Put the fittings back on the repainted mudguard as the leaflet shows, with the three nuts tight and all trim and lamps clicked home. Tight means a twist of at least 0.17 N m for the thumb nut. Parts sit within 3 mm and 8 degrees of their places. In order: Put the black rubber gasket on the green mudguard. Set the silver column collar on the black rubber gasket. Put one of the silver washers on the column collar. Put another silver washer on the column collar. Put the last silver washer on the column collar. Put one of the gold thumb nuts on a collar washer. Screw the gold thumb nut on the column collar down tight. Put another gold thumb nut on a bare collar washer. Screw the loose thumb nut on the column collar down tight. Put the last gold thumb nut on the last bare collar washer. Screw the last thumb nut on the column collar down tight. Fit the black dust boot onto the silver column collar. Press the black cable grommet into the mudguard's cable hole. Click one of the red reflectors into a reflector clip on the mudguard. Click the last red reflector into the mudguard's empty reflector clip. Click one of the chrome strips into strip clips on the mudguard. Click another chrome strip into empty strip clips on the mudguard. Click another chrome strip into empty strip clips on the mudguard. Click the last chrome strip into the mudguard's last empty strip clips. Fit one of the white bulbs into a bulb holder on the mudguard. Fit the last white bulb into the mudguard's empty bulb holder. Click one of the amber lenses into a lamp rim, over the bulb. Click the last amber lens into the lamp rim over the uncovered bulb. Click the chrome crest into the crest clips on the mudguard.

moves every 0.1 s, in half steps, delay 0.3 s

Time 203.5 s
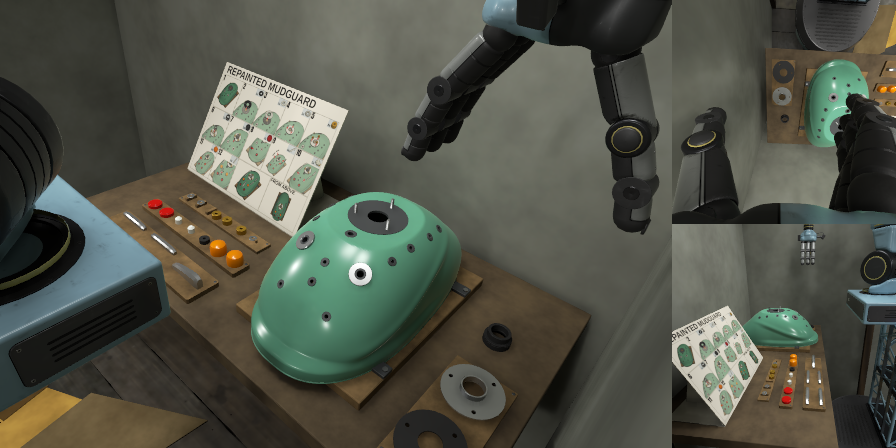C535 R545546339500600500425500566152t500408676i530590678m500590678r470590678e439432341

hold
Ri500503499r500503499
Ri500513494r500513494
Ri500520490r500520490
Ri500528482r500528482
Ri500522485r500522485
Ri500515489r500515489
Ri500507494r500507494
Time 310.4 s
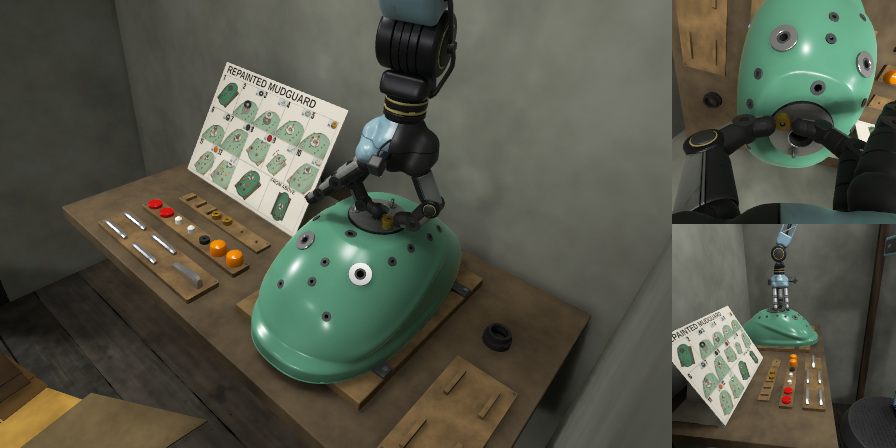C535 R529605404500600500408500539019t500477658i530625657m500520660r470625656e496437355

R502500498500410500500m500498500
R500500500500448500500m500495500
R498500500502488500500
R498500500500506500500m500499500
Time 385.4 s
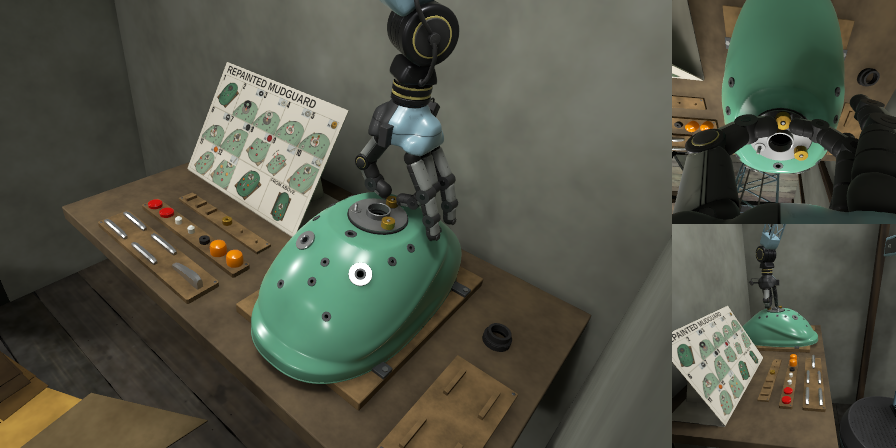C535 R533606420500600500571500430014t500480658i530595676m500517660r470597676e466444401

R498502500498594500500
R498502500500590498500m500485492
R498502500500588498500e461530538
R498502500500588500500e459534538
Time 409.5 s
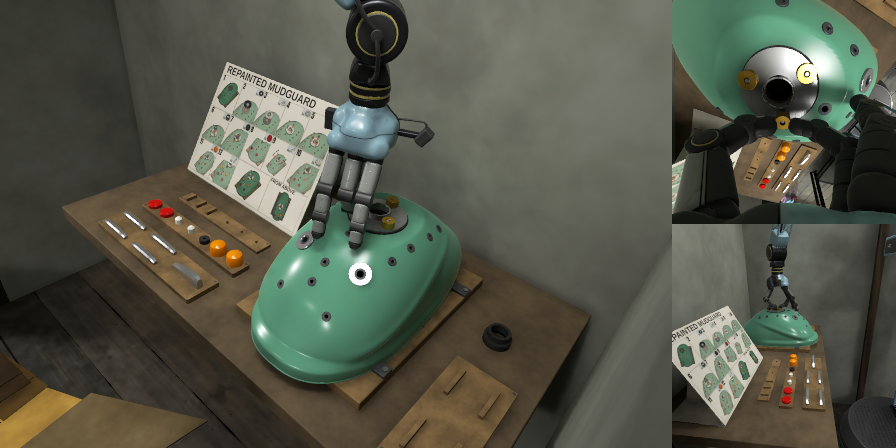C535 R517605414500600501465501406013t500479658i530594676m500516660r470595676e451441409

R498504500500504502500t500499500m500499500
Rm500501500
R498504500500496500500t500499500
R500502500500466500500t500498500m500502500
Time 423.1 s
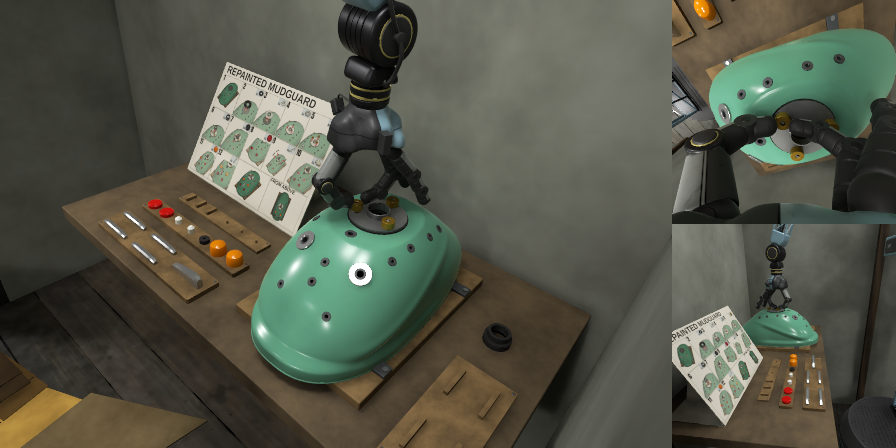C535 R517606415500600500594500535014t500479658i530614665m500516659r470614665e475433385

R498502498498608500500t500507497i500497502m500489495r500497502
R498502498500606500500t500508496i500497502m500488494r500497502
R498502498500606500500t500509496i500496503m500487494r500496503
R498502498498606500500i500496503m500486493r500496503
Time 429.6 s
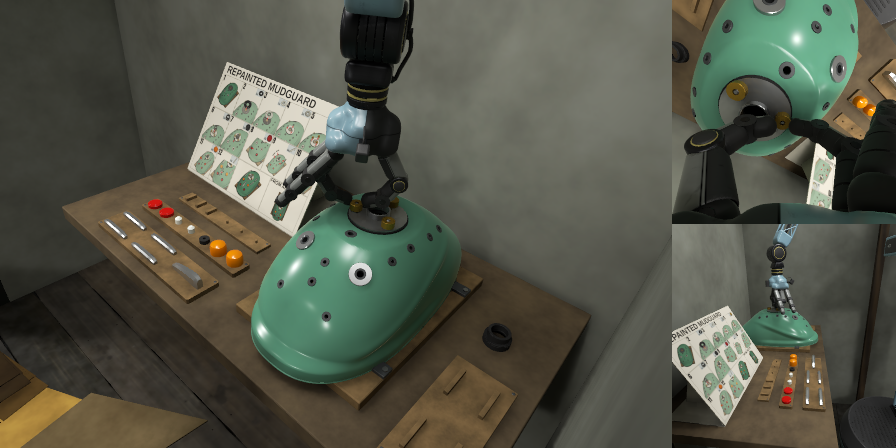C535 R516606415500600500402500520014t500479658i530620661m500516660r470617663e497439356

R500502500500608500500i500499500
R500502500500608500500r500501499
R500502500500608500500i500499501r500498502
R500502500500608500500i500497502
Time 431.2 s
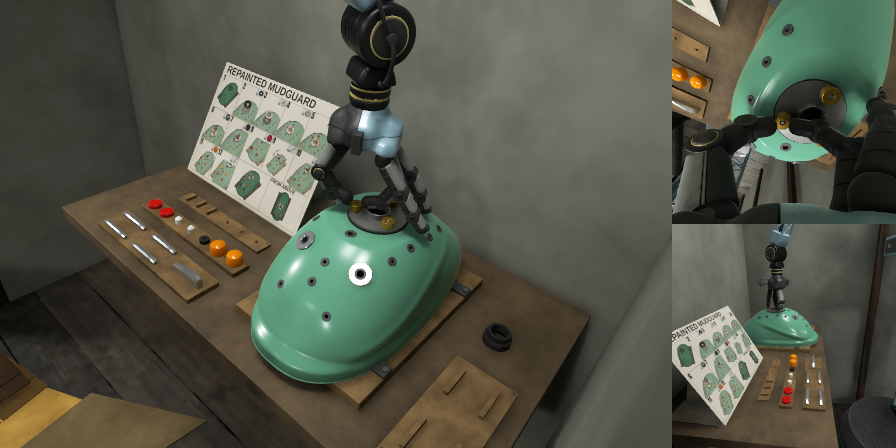C535 R517606415500600501593500463014t500479658i530610668m500516660r470613667e469434392

R500502498500606500500t500510495i500496502m500487493
R498502498498604500500i500495503m500486493r500499501
R498502500498600500500t500511494i500495503r500500499
R498502500498596498500i500495503m500485492r500500499
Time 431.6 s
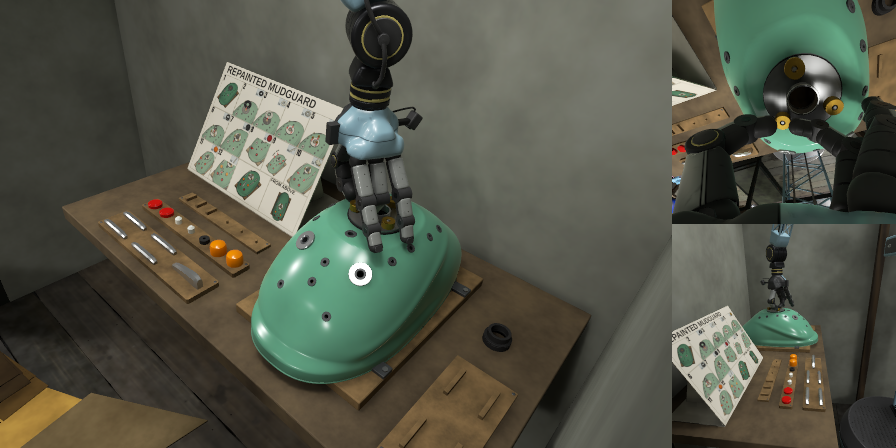C535 R517606415500600501536501407014t500479658i530606670m500516660r470612668e460437401

R498502500500592498500i500495503m500484492r500499501
R498502500500590500500i500495502r500492505
R498502500500580502500i500496502m500485492
R500502500498546500500t500510494i500497501r500495503
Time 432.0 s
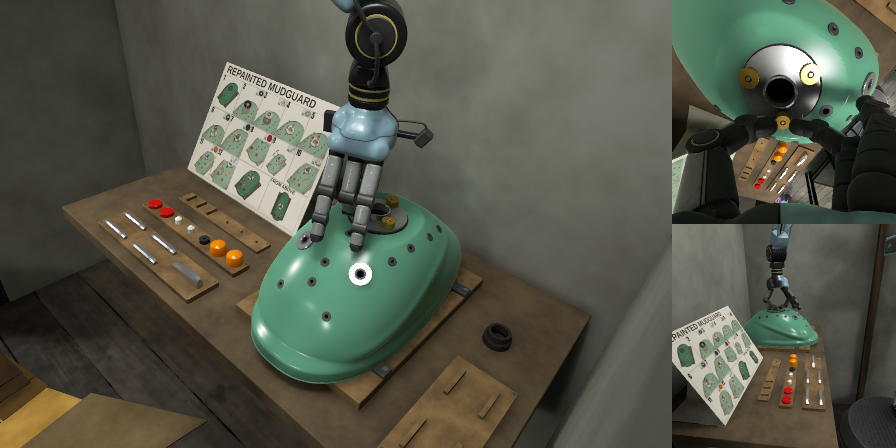C535 R517606415500600500461500408014t500480658i530600674m500516660r470609669e451442410

R500502500498514500500m500486493r500497501
Rr500497501
hold
R500502498500500500500t500507496m500490495
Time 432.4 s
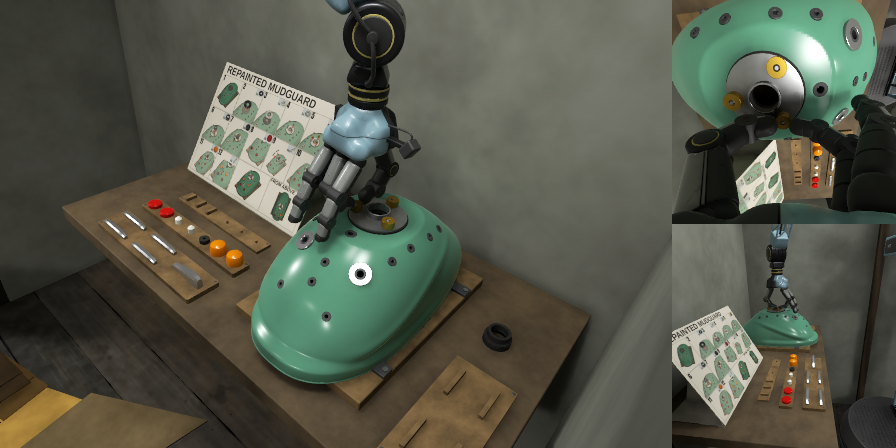C535 R517606415500600500424500436013t500480658i530596676m500516660r470603673e445446415

R500502498500502500500t500502499m500497499r500501500
R500502498500504500500t500499500m500501500r500502499
R500502498500500500500
R500502500500486500500t500498500m500502500
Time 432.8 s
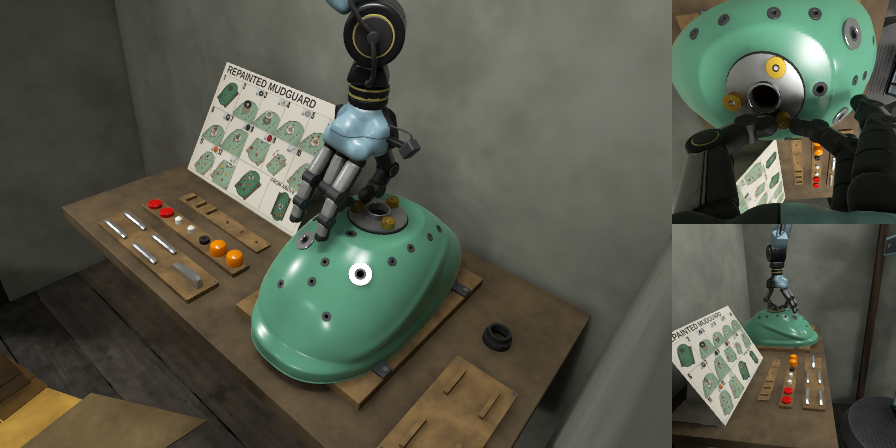C535 R517606415500600500423500436013t500480658i530595676m500516660r470600674e445446415

R500502498500454500500
R500500498500424500500t500497500m500503500
R502498498500410500500t500497500m500502500
R502500500500408500500
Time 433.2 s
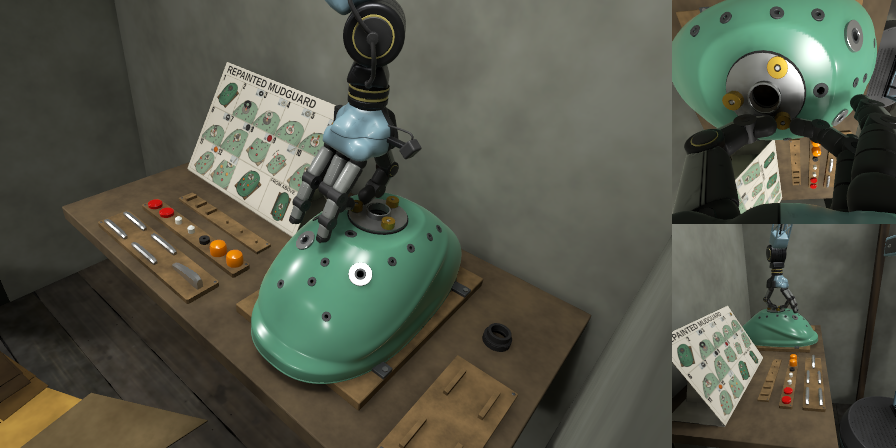C535 R517606415500600500428500430016t500478658i530595676m500517660r470602673e445446415

R502498502500406500500t500499500
R502498500500404500500t500501500i500510495r500508496
R500500498500402500500i500519489r500515491
R500500500500400502500t500502500i500520488r500515490
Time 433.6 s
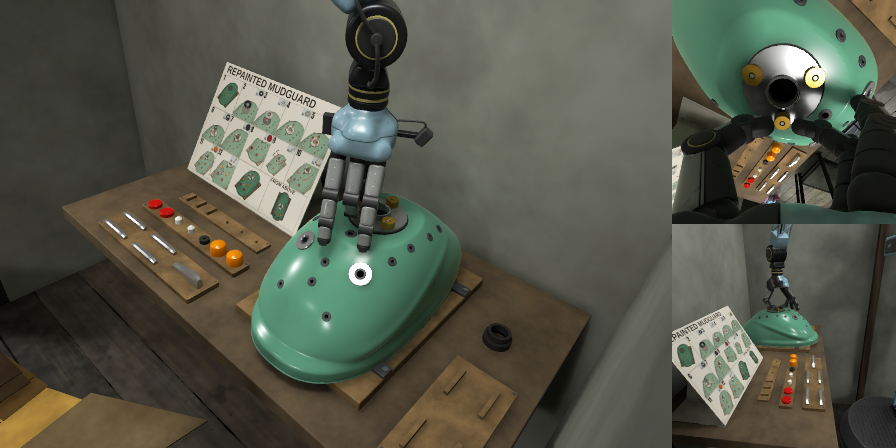C535 R517606415500600500488500401021t500476658i530595676m500520660r470602673e452441409

R500500500500400502500i500519487
R502500500500398500500i500513491r500505495
R502500502500398500500i500508494r500505496
R501500504500400502500i500504497
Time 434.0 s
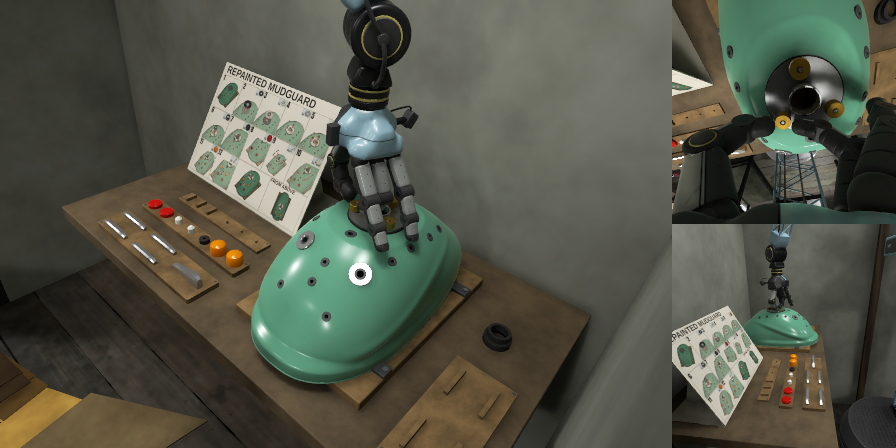C535 R517606415500600499560500420020t500477658i530613666m500520660r470616665e460437401

R500500502500400502500r500504496
R500500500500398502500r500505496
R498500500500398502500r500505496
R498500502500398500500
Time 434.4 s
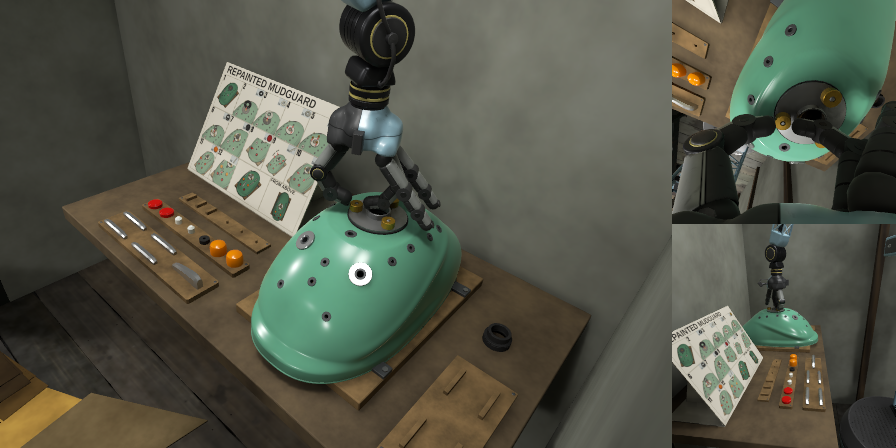C535 R517606415500600499599500486019t500477658i530624658m500520660r470619662e468434392

R500500500500400500500
R498500500500400502500i500500499r500501499
R498500500500398502500
R500500500500398500500i500501499
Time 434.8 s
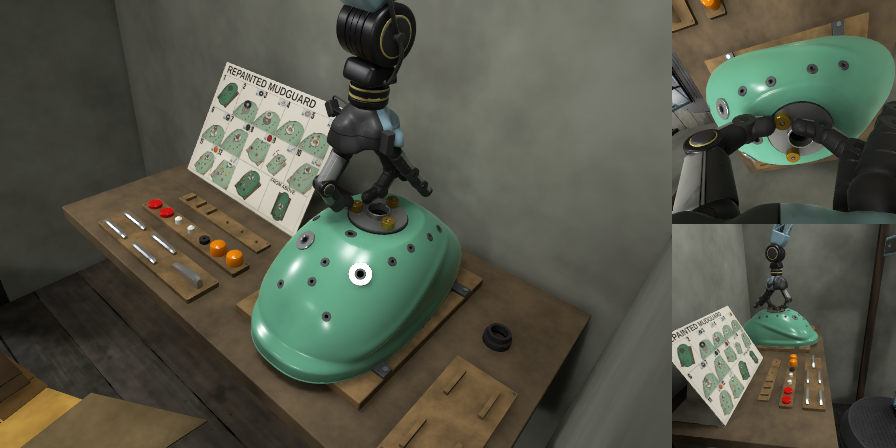C535 R517606416501600500579500561019t500477658i530624657m500520660r470623658e475433384

R498500498500400500500
R498500498500400502500i500503497
R500500498500398502500i500504496
R500500500500398500500
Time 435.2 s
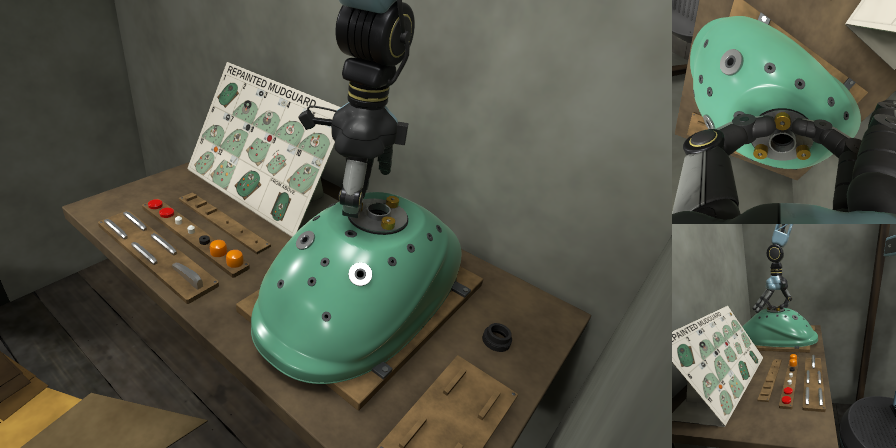C535 R517606415500600500513500599019t500477658i530621661m500520660r470623659e482433376

R498500498500400500500i500503497
R498500498500400500500
R500500498502400502500
R500500500502398502500i500503497
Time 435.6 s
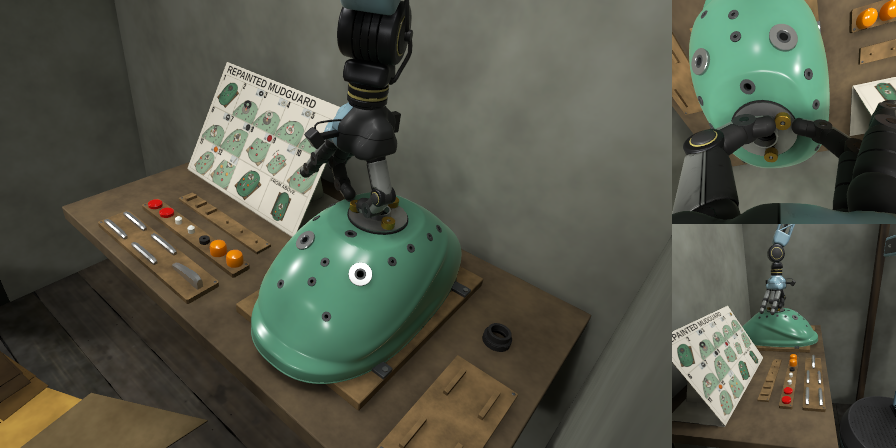C535 R516606415500600499439501579019t500477658i530621660m500520660r470623659e489435367

R500502498500400500500
R500500500500402500500i500503497
R500500500500404500500i500503497
R502502498500406500500i500503497
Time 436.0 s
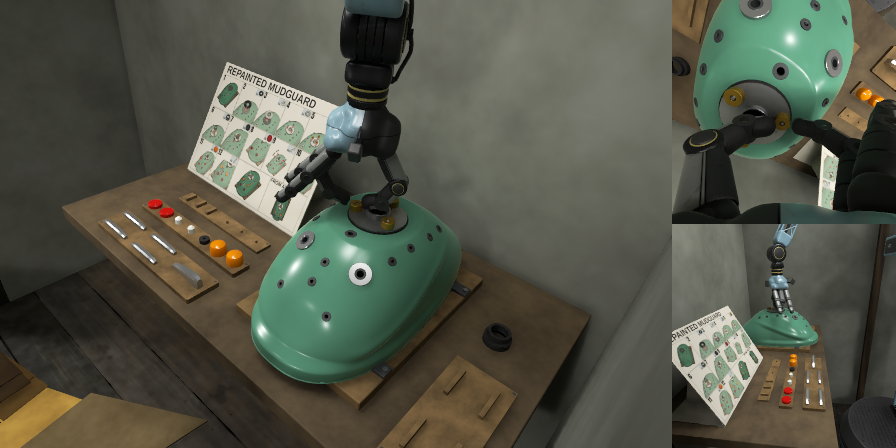C535 R516606415500600500401500513019t500477658i530619662m500520660r470623659e497438357

R500500498500420500500i500507494m500498500
R498500500500458500500m500495500
R498500500500494500500
R500500502502508500500t500501500m500499500
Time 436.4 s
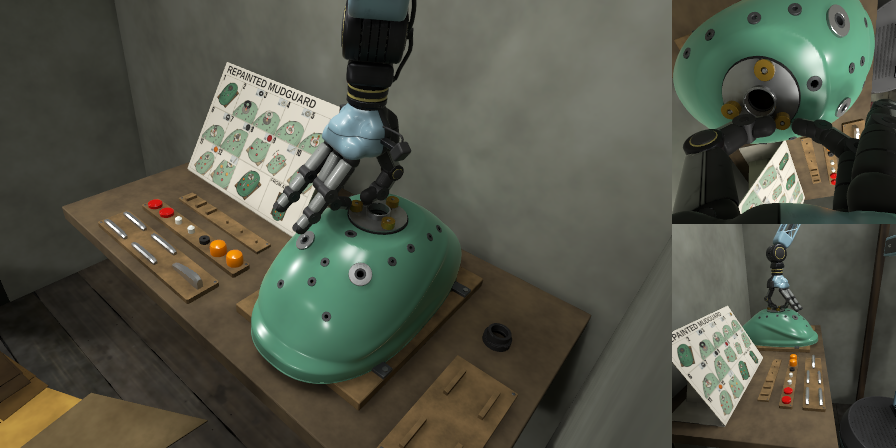C535 R516606415500600500417500444019t500478658i530617664m500520660r470623659e503443348

R500500500500518500500t500505499i500499500m500496498r500500499
R500500500500550500500i500497502r500499501
R498502502500580500500i500497503r500498501
R498502500500592500500t500504498m500495498r500499500
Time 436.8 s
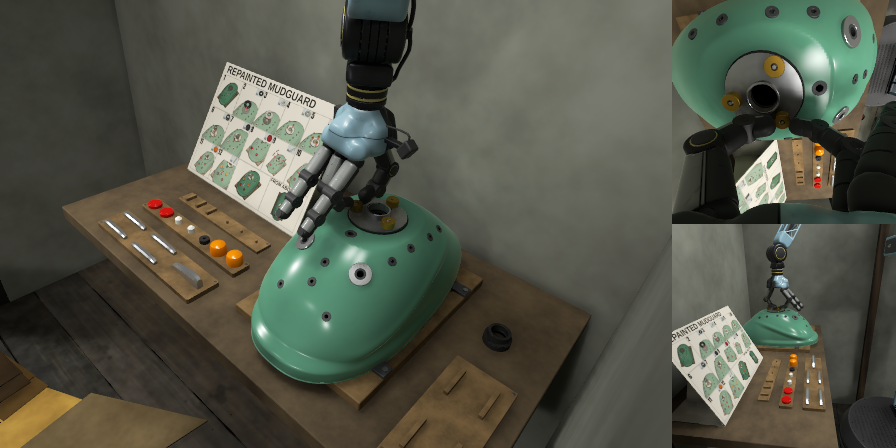C535 R516606415500600500422500438015t500478658i530624657m500516660r470623659e504444346

R498502500500596500500t500505498i500501499r500499501
R500502500500600500500m500494497r500494504
R500502500500602500500t500506498i500499500m500493497r500493505
R500502500500604500500t500506497i500500499r500495504
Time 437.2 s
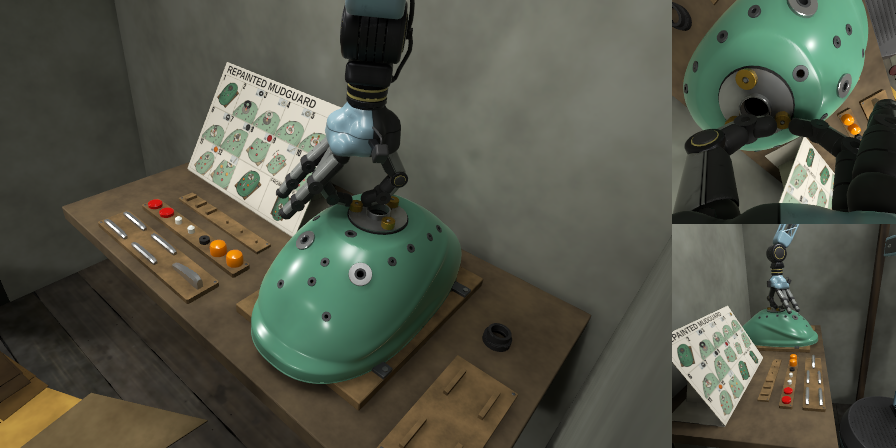C535 R516606415500600500400500493013t500479658i530619662m500515659r470619661e500440353

R500502502500606502500t500507497i500501499m500491496r500495503
R500502502500608500500i500502498r500495504
R500502500500608500500i500502498m500490495
R500502500500608500500t500508496i500502499m500489494r500494503
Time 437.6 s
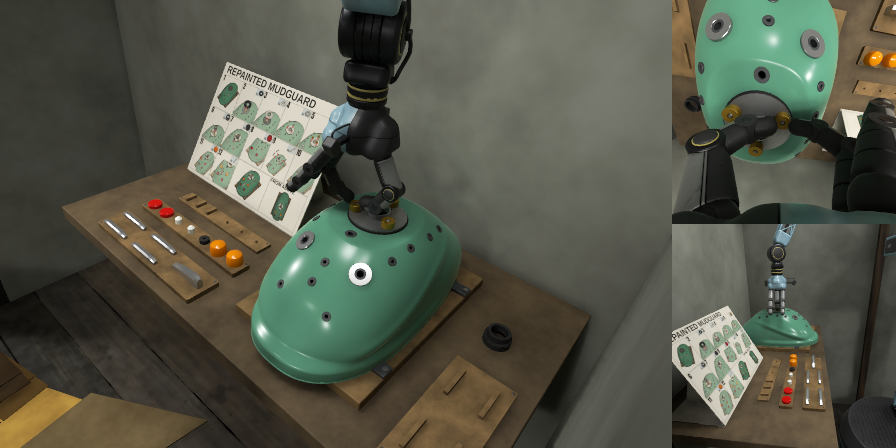C535 R517606415500600500425500566013t500480658i530613667m500515659r470614665e493436363

R500502500500608500500i500502498m500488494r500497502
R500502500500608500500t500509495i500502498m500487493r500496502
R500502500500608500500i500499500r500494503
R500502500498608500500t500510495i500493504m500486493
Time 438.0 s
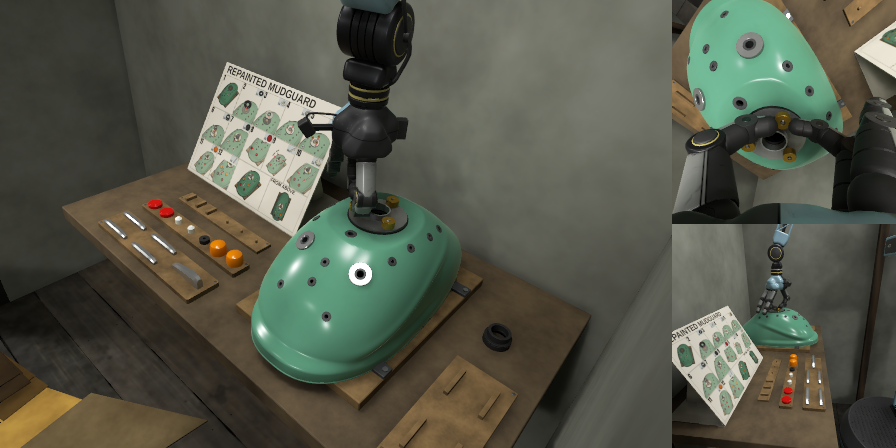C535 R517606415500600500499500600013t500480658i530611668m500516660r470607670e486434372

R500502500498608500500i500492505r500493504
R500502500500606500500i500492505r500494503
R500502498500606500500i500492505
R500502498500608500500t500509495i500494503r500496502
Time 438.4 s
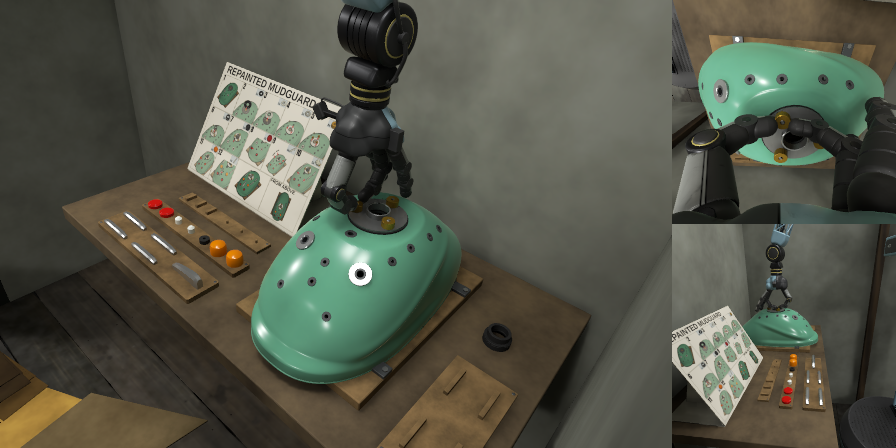C535 R517606415500600500573500568013t500480658i530608669m500516660r470601673e478433381

R500502498500608498500m500487493
R498502498498608498500i500498501
R498502498498608500500i500497501
R498502498500608500500
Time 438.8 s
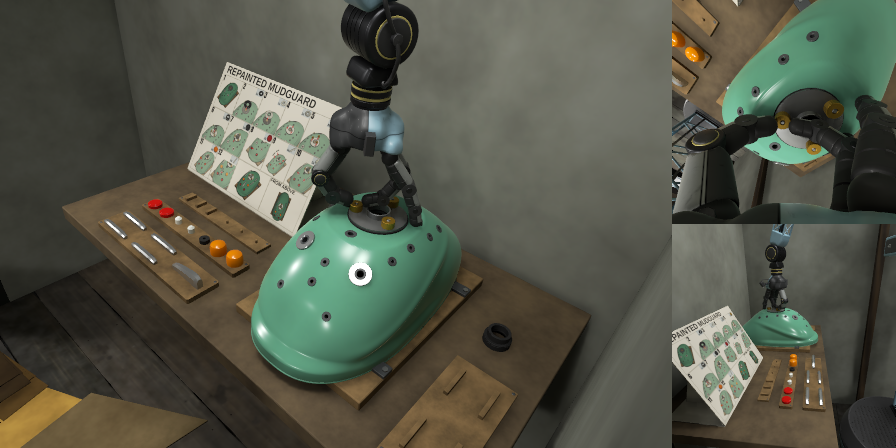C535 R517606415500600500600500492013t500480658i530599675m500516660r470596676e472434389

R498502498500608500500
R500502498500606500500i500498501
R498502500498604500500m500488493
R498502500498602500500
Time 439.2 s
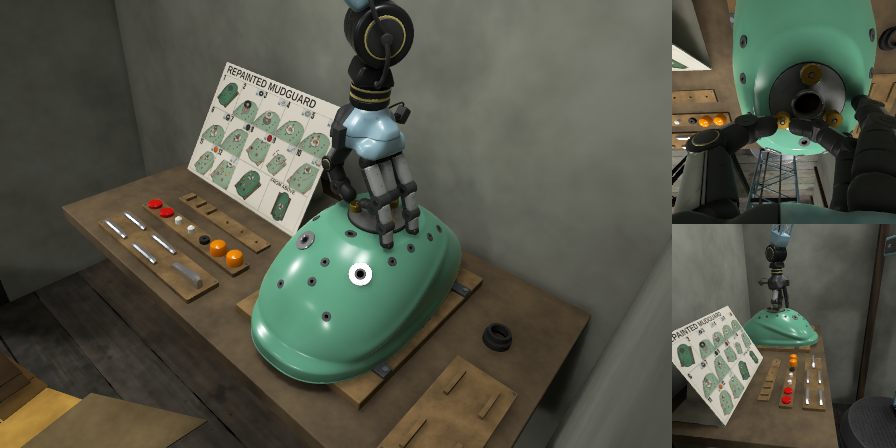C535 R517606415500600500561501421013t500480659i530596676m500516660r470595676e463436398

R498502500498598498500
R498502500500594498500
R498502500500592500500
R498502500500590500500m500486493
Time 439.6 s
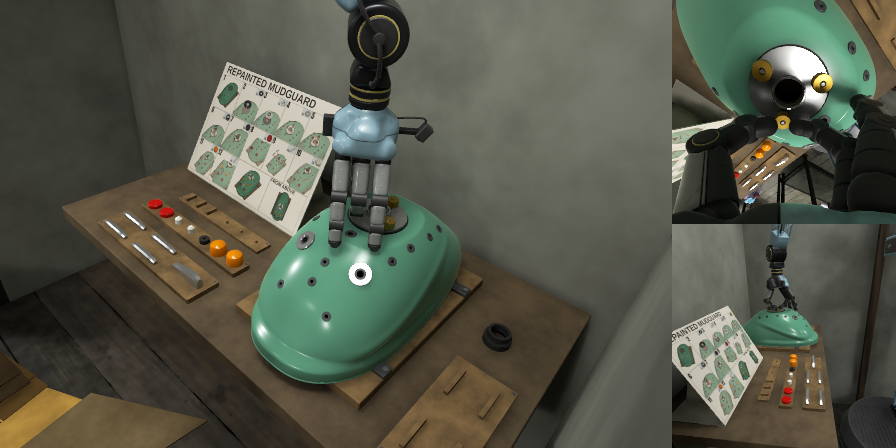C535 R517606415500600500486500401013t500480659i530595677m500516660r470595676e454440407

R500502500498562500500
R500502500500524500500m500485492
R500502498500504500500
hold
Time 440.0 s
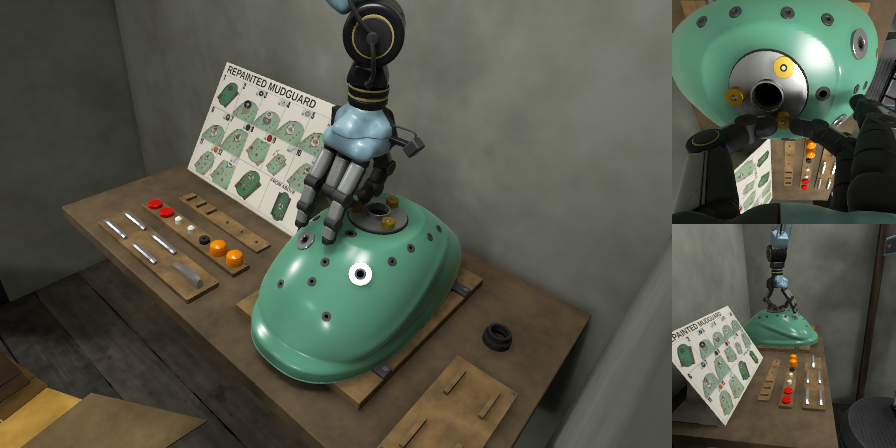C535 R517606415500600500427500432013t500480658i530594677m500516660r470595676e446445414

Rm500487493
Rt500504498m500494497
Rt500499500m500499500
Rm500501500
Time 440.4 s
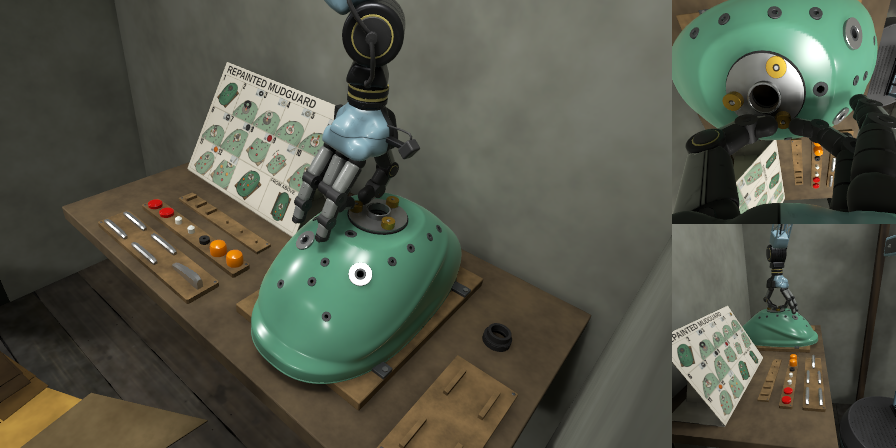C535 R517606415500600500424500436013t500480658i530594677m500516660r470595676e445446415

Rt500499500
Rt500498500m500502500
Rt500497500m500503500
Rt500493500i500506497m500506500r500505497
Ri500517491m500507500r500517491
Rt500496500i500523486r500523486
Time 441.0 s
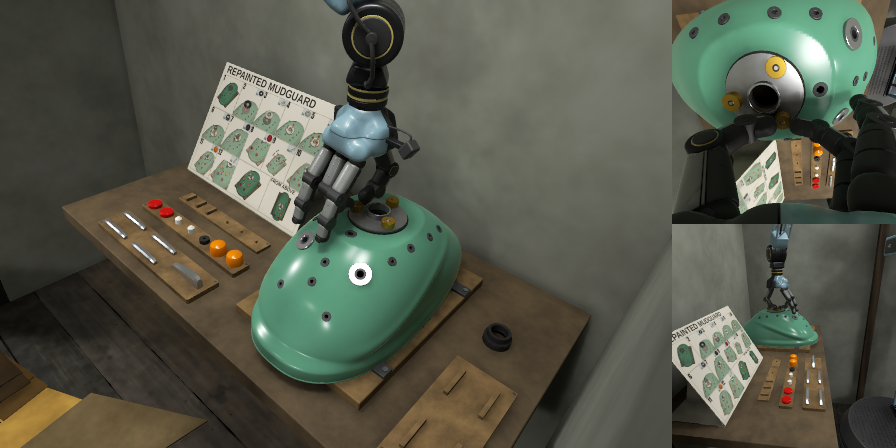C535 R517606415500600500424500435015t500479658i530594677m500517660r470595676e445446415

Rt500499500i500521486
Ri500514489m500501500r500513490
Ri500509493r500509493
R500500500500472500500i500505496
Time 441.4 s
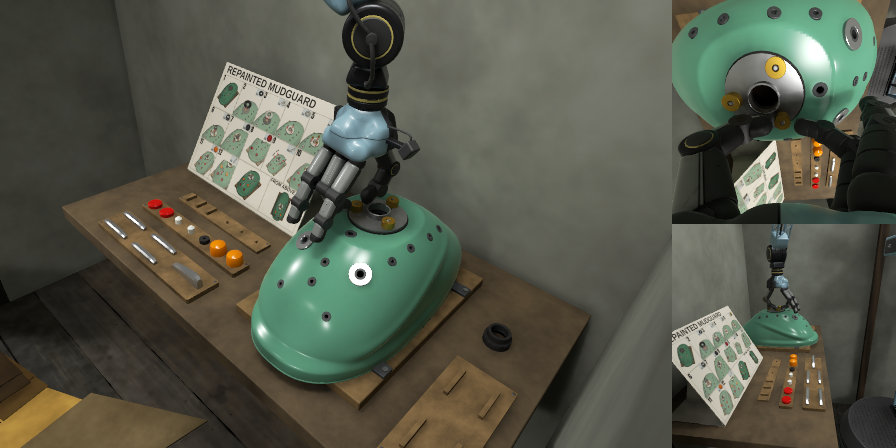C535 R516606415500600500424500435027t500473658i530609669m500524660r470609669e445446415

R502500500500436500500r500503497
R503498497500414500500r500501499
R502500498500408500500
R500500500500406500500i500501499
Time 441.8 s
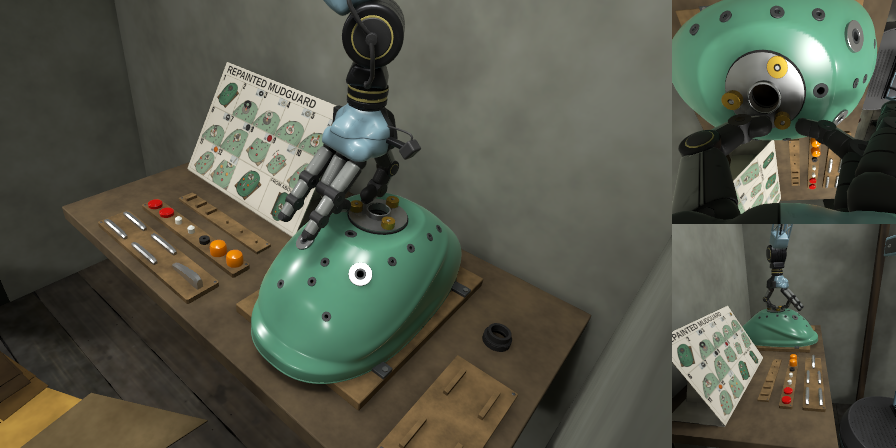C535 R516606415500600500430500429028t500473658i530624658m500525660r470623658e446445414

R500498502500402500500
R502498500500400502500
R502498500500396502500
R502500500500394500500
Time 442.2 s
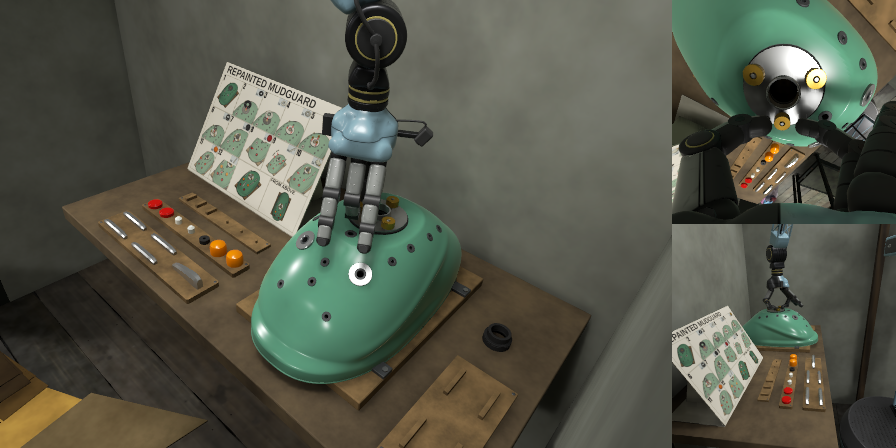C535 R517606415500600500491500400028t500473658i530624658m500525660r470625657e453440407

R500500500500394500500
R500498502500394502500i500502498
R503500503500392502500
R500502500500392502500
